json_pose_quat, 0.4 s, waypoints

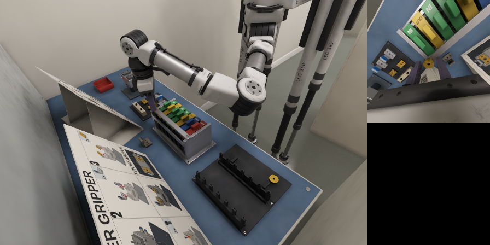R 725 -103 132, -1 1 -100, 53 85 1, 37. Base. Camera 940 423 535, -39 -62 -68, -77 62 -12
{"arm": {"position": [0.725, -0.103, 0.132], "rotation": [0.005, -0.273, -0.962, -0.005], "gripper": 0.037}, "base": [0.000, 0.000, 0.000]}

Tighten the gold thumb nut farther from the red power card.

{"arm": {"position": [0.725, -0.102, 0.132], "gripper": 0.032}}
